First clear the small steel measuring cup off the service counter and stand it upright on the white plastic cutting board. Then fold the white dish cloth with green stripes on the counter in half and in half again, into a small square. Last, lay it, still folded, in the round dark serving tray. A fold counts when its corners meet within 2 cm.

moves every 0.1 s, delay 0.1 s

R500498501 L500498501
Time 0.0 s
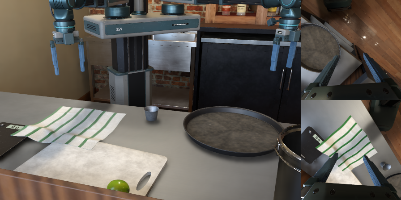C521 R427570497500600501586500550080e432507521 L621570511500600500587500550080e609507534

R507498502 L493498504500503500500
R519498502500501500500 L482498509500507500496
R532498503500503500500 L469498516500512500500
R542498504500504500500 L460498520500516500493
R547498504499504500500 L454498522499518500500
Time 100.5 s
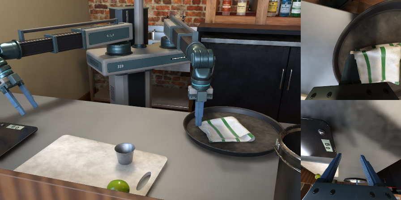C521 R386607494553584486525500597060e368554522 L542617485500600500600500504000e541554511

hold
L502498501
L504498501
L505498501
R501498501 L506498501
L505498502
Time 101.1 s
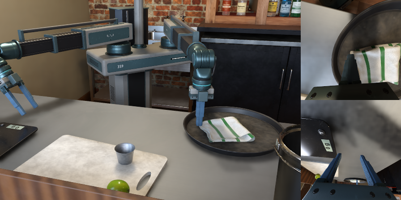C521 R386607494553584486525500597060e369554522 L543617485500600500600500504000e542554511

L504499502
L503498501
hold
hold
hold
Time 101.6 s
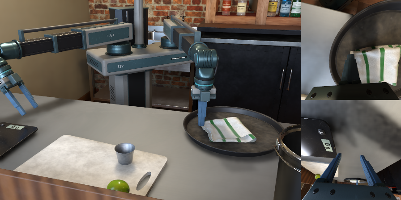C521 R386607494553584487525500597060e369554522 L545617485500600500600500504000e543554511

R500496501 L500496501
R500489501e500491500 L500490501e499491500
R500480501e499483500 L500481501e499483500
R500474502e499478500 L500474502e499478500
R501471502e498476500 L500472502e499476500
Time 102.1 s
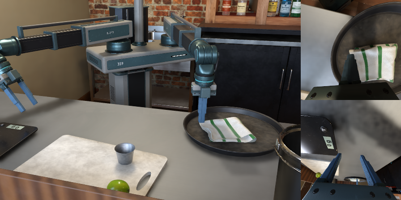C521 R386600494553584486525500597060e368548522 L545611485500600500600500504000e543548511

R501474501e500477500 L500474501e500477500
R500480501e501481499 L500479501e500481499
R500489501e500490499 Le500490500
hold
hold
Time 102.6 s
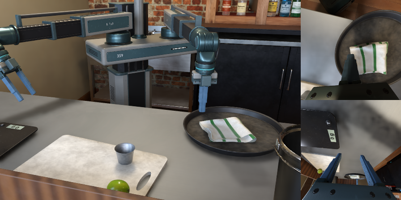C521 R386593494553584487525500597060e369540522 L545603485500600500600500504000e543540511

L509498501495500500500
L518497502490500500500
L527495503486500500500
L532493503483500500500
L535490503482500500500
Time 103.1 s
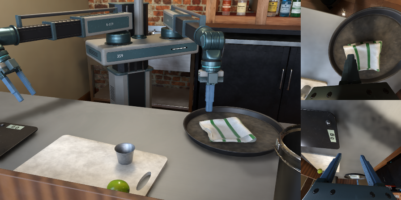C521 R386593494553584487525500597060e369540522 L555602486500598482600500504000e551540523

L535487503481500499500
L535485502481500499500
L533483503482500499500
L528484503485500500500
L520487502489500500500
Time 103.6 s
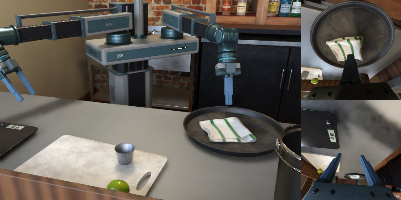C521 R386593494553584487525500597060e368540522 L571595487501588452600500504000e564540542

L511492501494500500500
L504496501
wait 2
R501500502 L501500502
R501507502e500509500 L500507502e499509500
R500516501e500517500 L500516501e499517500
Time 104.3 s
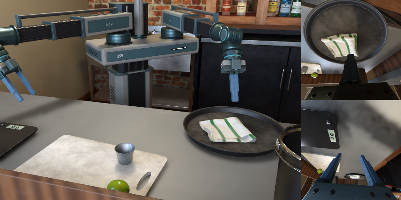C521 R386594494553584487525500597060e369541522 L574594487502585448600500503000e567541544

R500523501e501522499 L500523501e499522498
R501524501e501523500 L501524501e500523498
R501521502e500523500 L501521502e499523500
R500515502e499517500 L501515502e499517501
R500506501e499508500 L500506501e499508501
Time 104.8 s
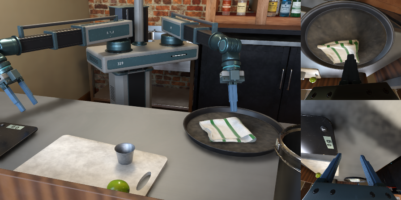C521 R386605494553584487525500597060e369553522 L574606487502585448600500504000e567553544

hold
hold
hold
L501499502
L501504502504500500500
L501508502509500500500
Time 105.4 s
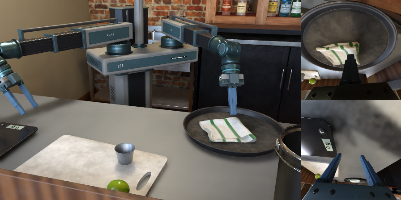C521 R386606494553584487525500597060e369553522 L574607487502586448600500503000e567553543

L503510502511500500500
L505510504512500500500
L506510504513500500500
L507509504514500500500
L506508504514500500500
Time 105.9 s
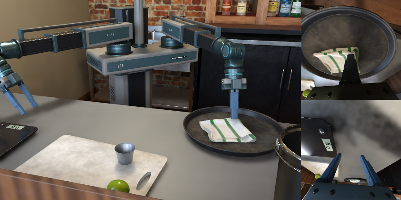C521 R386606494553584487525500597060e369553522 L576613488501595468600500503000e569553531

L505506504514499500500
L503505502515499501500
L502503502514500501500
L502501501509500500500
L501499502
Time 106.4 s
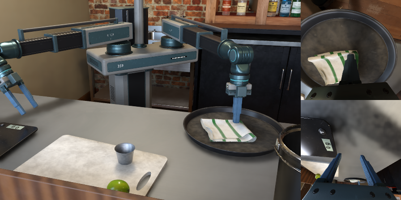C521 R386606494553584487525500597060e369553522 L578616489500600492600500504000e572553518

hold
hold
hold
R500495502 L501496501
R501488502e500490500 L501489501e501490499
